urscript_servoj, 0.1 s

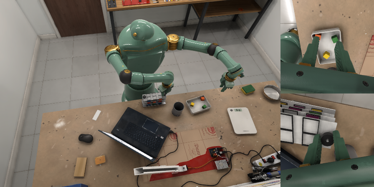R joints 119 -4 -104 90 -102 90 -134, 435 89 882, 0 0 -100, -31 95 0, 23. L joints 107 62 -73 73 139 -139 -44, 553 484 980, 0 0 -100, 95 -30 0, 31. Torso joints 208. Base. Camera 1082 -277 2036, -51 13 -85, 25 97 0
servoj([2.0730, -0.0705, -1.8120, 1.5778, -1.7796, 1.5755, -2.3391]) # right
rq_move(202) # right
servoj([1.8638, 1.0884, -1.2808, 1.2824, 2.4224, -2.4243, -0.7606]) # left
rq_move(184) # left
set_torso([0.208])
set_base([0.000, 0.000, 0.0000])

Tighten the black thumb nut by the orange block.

servoj([2.0490, -0.0699, -1.7890, 1.5693, -1.8144, 1.6079, -1.8693]) # right
rq_move(255) # right
servoj([1.8644, 1.0879, -1.2809, 1.2810, 2.4226, -2.4248, -0.7609]) # left
set_base([0.000, 0.000, 0.0002])
